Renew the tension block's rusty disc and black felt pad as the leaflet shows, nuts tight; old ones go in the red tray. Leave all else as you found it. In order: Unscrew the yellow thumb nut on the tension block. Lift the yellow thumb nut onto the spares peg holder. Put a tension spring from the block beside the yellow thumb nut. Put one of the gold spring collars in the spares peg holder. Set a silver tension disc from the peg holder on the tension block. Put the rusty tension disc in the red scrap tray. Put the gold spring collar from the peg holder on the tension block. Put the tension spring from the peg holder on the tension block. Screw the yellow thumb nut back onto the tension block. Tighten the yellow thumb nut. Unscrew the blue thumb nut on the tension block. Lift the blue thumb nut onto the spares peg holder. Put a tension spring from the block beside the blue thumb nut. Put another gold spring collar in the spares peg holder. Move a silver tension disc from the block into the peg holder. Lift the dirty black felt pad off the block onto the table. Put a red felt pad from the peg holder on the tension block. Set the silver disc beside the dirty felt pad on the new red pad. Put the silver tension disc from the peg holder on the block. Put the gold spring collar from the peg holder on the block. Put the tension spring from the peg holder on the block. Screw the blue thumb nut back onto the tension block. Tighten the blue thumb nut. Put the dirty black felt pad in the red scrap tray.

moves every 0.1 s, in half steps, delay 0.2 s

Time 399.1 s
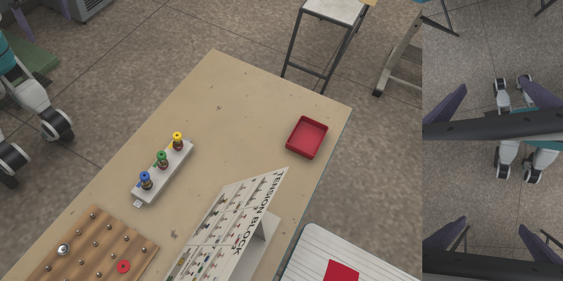C556 R323696405500600500558500581128e264662371 L375678477501600500442500419128e382643544

hold
R500496500 L500496500
R500486500e500486500 L500486500e500486500
R500474500e500472500 L500474500e500472500
R500462500e500462500 L500462500e500462500
R500454500e502456500 L500452500e498458498
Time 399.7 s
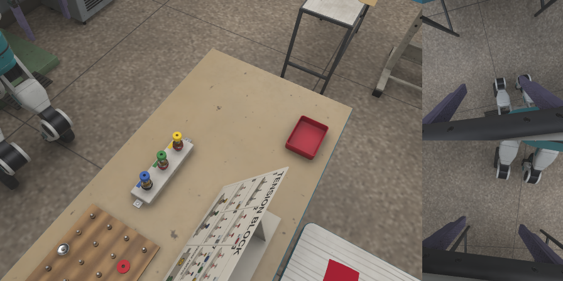C556 R323694405500600500558500581128e264661371 L375676477501600500442500419128e382642544

R500450500e502454502 L500450500e498456498
R500456500e502458500 L500456500e498458500
R500460500e500462500 L500460500e500460500
R500460500e500462500 L500462500e500460500
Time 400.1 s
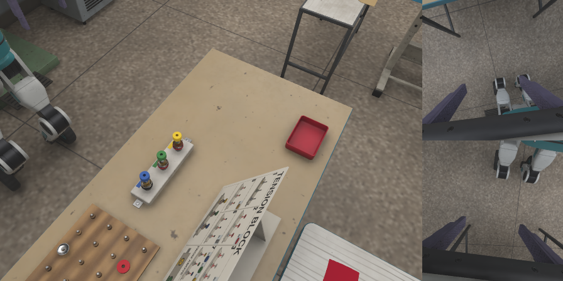C556 R323683405500600500558500581128e264651371 L375666477501600500442500419128e382633544

R500460500e500460500 L500460500e500460500
R500460500e500460500 L500460500e500460500
R500462500e500460500 L500462500e500460500
R500462500e500462500 L500462500e500462500
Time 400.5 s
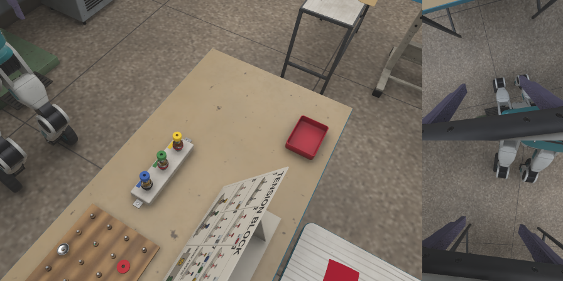C556 R323674405500600500558500581128e264643371 L375657477501600500442500419128e382624544

R500464500e500462500 L500464500e500464500
R500464500e500464500 L500464500e500464500
R500466500e500464500 L500466500e502464500
R500466500e500462500 L500464500e502462500
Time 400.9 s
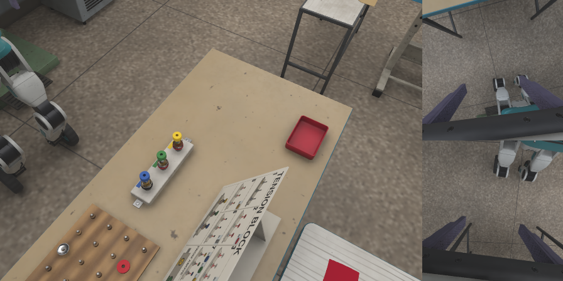C556 R323666405500600500558500581128e264634371 L375648477501600500442500419128e382615544

R500470500e498464498 L500468500e502464502
R500478500e498474498 L500480500e502474502
hold
hold
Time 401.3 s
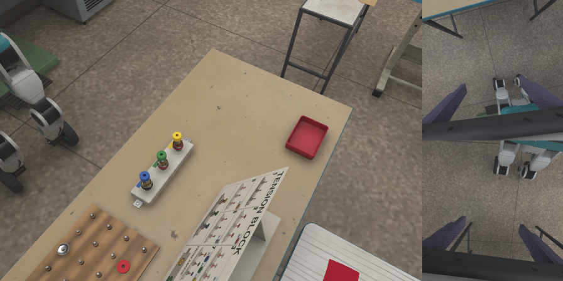C556 R323659405500600500558500581128e264626371 L375641477501600500442500419128e382607544

L500498500
hold
hold
B501500501
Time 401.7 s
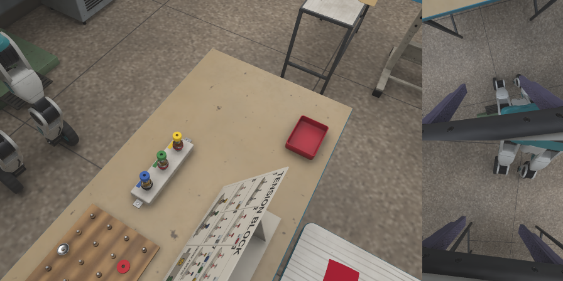C556 R323659405500600500558500581128e264625371 L375641477501600500442500419128e383606544

B507500505
B519500512
B532501520
L507504497 B543501527
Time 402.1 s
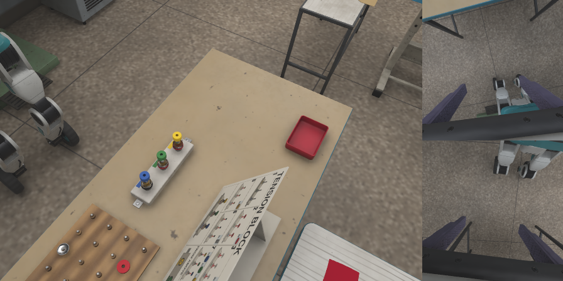C556 R325658405500600500557500582128e266625370 L376640477501600500442500418128e383606544

R506502499 B551501533
B557502537
B561502540
B563502541
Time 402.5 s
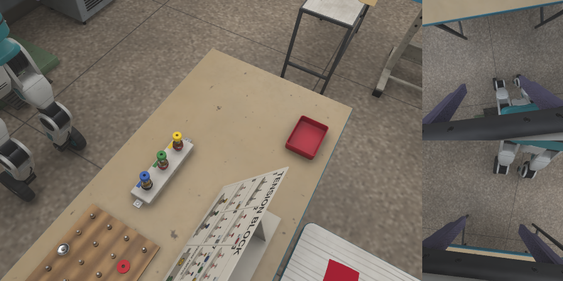C556 R350658399500600500550500587128e291624361 L395641476501600500450500413128e394606543

B562502540
B557503537
B550502533
L497498503 B542501528
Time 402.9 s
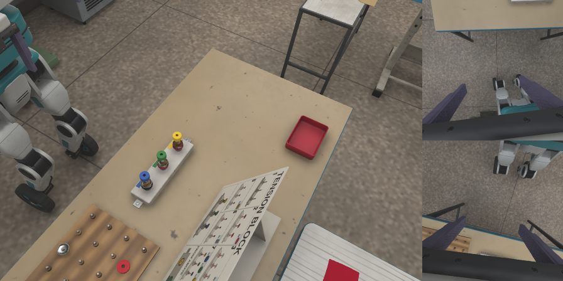C556 R386659395500600500539500592128e331624350 L421641477501600500461500408128e411606544

B532501521
B520501513
R496498501 L496498499 B508500505
B507500497
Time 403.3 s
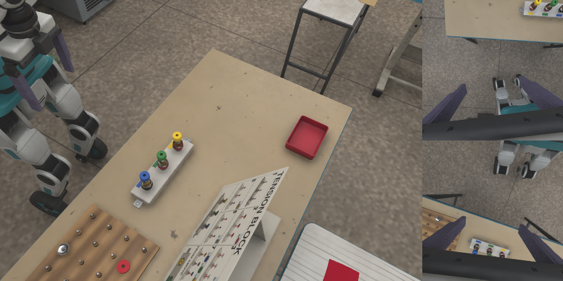C556 R408659395499600500531500595128e360624346 L437641480500600500468500405128e423606546

B516499488
B530499481
R507504495 B542499475
B551499469
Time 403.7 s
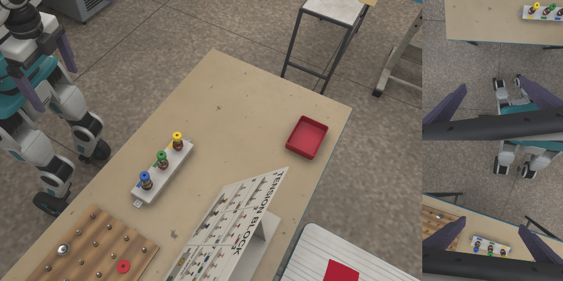C556 R411658393500600500533500594128e364624344 L441640476501600500467500406128e428606543

B558498465
B562498462
B563498461
B562498462
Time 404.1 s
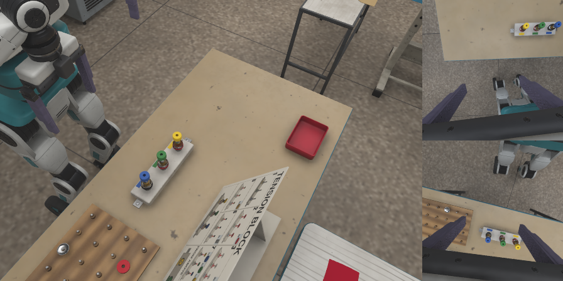C556 R425658376500600500542500591128e372625333 L463641456501600500458500409128e454606526

B558498465
R498500500 B551498468
B543499473
B533499479
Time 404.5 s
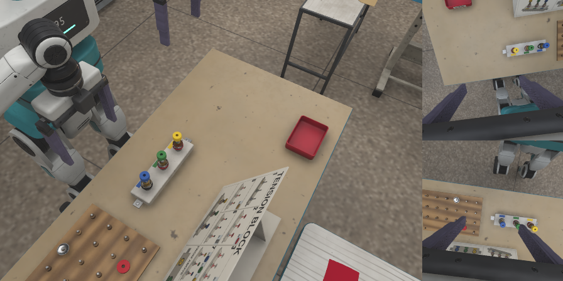C556 R439659355500600500552500585128e382625319 L486641431500600500447500415128e486606501

B521500487
B509500495
hold
hold
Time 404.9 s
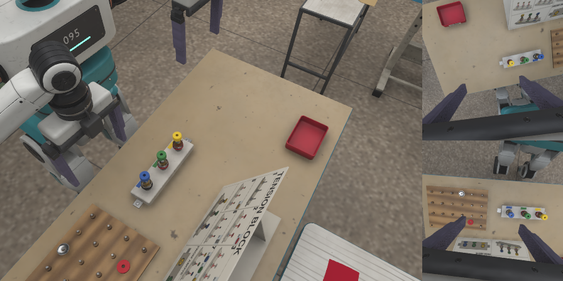C556 R445659345500600500557500582128e386625310 L496641417500600500443501418128e502606485

hold
hold
R502500500
hold
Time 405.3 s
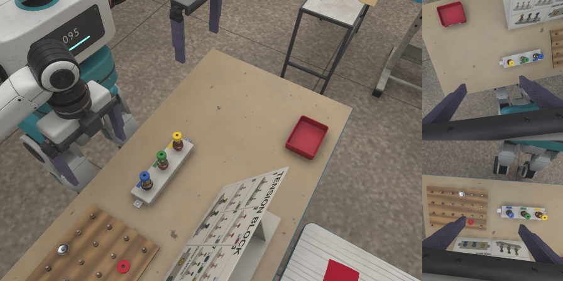C556 R444658345500600500557500582128e386625310 L495641418501600500443500418128e502606485

hold
hold
R503502503500508500500e496488501 L503504505500498500500
R505504507500520500495e493476505 L506510511500496500491e498498518
R507508514500536500500e488462508 L510520521500492500500e495494532
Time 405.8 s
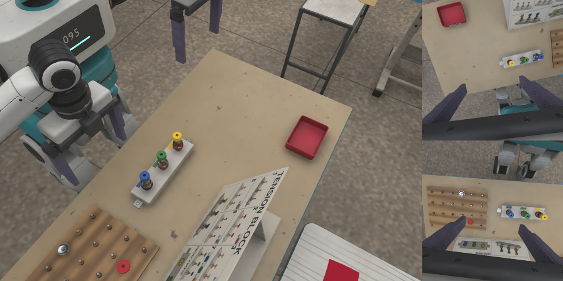C556 R444658345500600500557500582128e386625310 L495641418501600500443500418128e502606485

R510514519500550500489e487450512 L512528529500490500480e492496543
R515516524500566500500e492446517 L516536538500486500500e490498555
R520518529500578500494e506460518 L520542547500484500488e491510559
R522520531500586498500e517476516 L525546555500480500500e496526563
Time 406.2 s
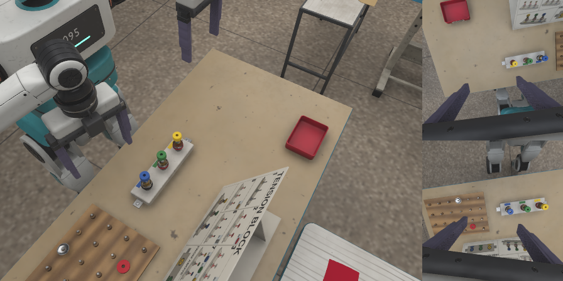C556 R446660348500600500576500565117e384616312 L497645422501600500447501415108e501605491

R523522534500588498493e521484515 L528552559500478500487e498536563
R523522534500588500500e525486516 L528556559500478500500e496540563
R522522531500588500494e523486515 L527556561500480500487e493542560
R522522529500588498500e521486517 L528556559500480500500e489542559
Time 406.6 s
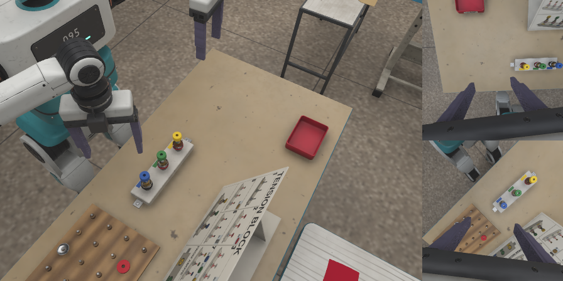C556 R451665354500600500600500506104e387610316 L503655433501600500461500408083e500610505

R522522529500588498494e522486519 L528554559500478500489
R522522529500588498500e522484519 L526550557502480500500
R520520529500588500494e522484521 L523544552502482500493
R520522531500588500500e525484524 L520536541500486500500
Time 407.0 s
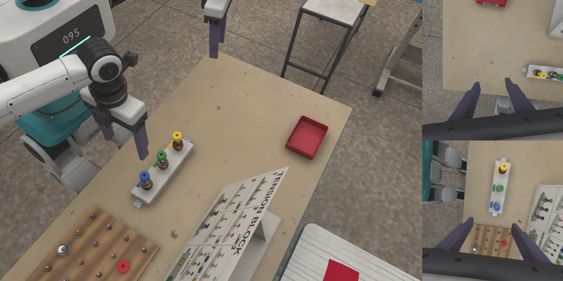C556 R456670361500600500582500443092e393606320 L509668447501600500476500403059e498620519

R524522532500588498494e527484526 L515528532500488500500
R525522534500588498500e527482528 L509518523500492500500
R523524534500588498493 L505512513500494498500
R525526534500588498500 L503506507
